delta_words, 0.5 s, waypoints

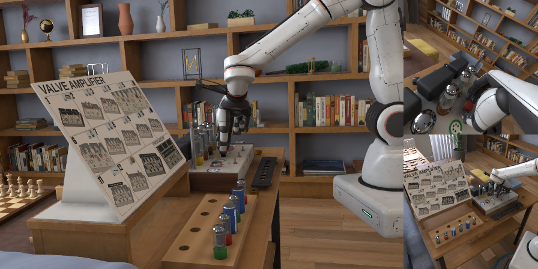R 52 303 1291, -16 99 1, 8 0 100, 31, tips 21 40 176, 34 93 178, 9 93 178, -14 57 94, -31 57 83. Base. Camera 1178, -1 20 98, 100 6 0

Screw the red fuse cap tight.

R right 1 up 2 ccw 13 tipleft 1 close 9t500504500i500495500m500496500r500500500l500499502 B500500500
